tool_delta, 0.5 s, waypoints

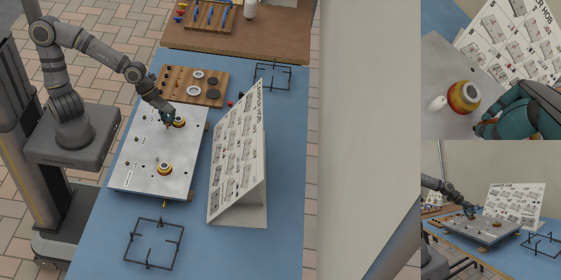R -118 1159 1078, 2 100 -9, 87 -6 -49, 1, tips 13 29 105, 14 47 106, 6 38 53. Base. Camera 1229, 2 76 65, 100 -3 0

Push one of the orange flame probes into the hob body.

R501499503500500500499t502512497i502488496m500500500
